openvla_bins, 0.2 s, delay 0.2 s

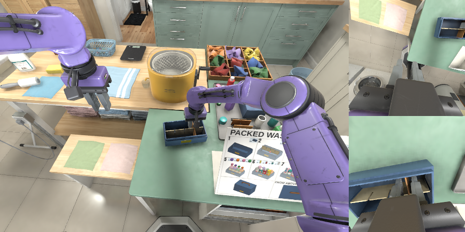R 94 49 796, -1 62 79, 99 -10 9, 22. L -217 -32 470, 0 61 79, 100 0 0, 22. Base. Head 0 52. Camera 702, 0 -62 -79

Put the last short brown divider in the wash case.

128 114 110 128 128 128 60 128 128 128 128 128 128 60 128 128 128 128 128
